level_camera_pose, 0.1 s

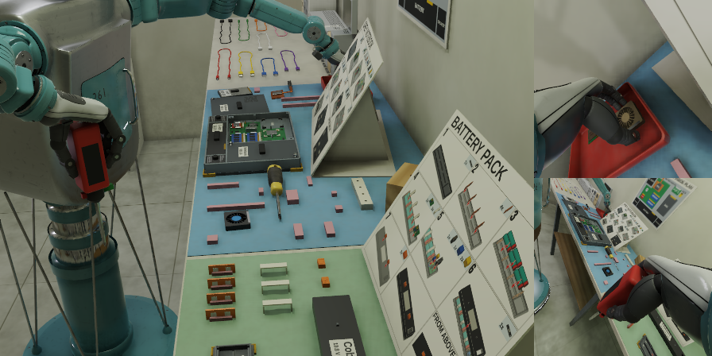R -285 386 844, 1 99 15, 79 -10 60, 35, tips 14 13 124, 19 63 125, 4 63 125. L 220 606 1728, 0 100 0, -100 0 -5, 56, tips 15 -11 124, 21 -82 125, 4 -82 125. Base. Camera 624, -2 45 89, 100 5 0
R429596461501599515579490560035t500500500i500500500m500500500 L555651682500600500400500495056t500500500i500500500m500500500 B500500500

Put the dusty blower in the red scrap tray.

R429596461501599515579490560020t503544486i501472487m501485493 L555650682500600500400500495057
